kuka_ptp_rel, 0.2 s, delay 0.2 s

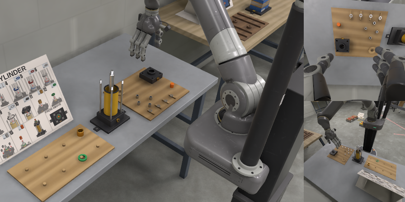R joints 15 44 -14 79 -7 69 -142, 645 -267 210, -1 1 -100, 0 100 1, 121, tips 0 -75 176, 30 68 178, 0 69 178, -30 72 178. Torso joints 830. Base. Camera -253 967 1101, 44 -65 -62, -78 -62 10

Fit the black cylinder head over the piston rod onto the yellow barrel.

PTP_REL {A1 2.27, A2 5.21, A3 0.55, A4 -3.85, A5 1.33, A6 -1.61, A7 -1.18}
GRIP(108.3)
SET_thumb({thumb_x 0.0, thumb_y 2.5, thumb_z 0.0})
SET_index({index_x 0.0, index_y -2.0, index_z 0.0})
SET_middle({middle_x 0.0, middle_y -2.0, middle_z 0.0})
SET_ring({ring_x 0.0, ring_y -4.0, ring_z -0.2})
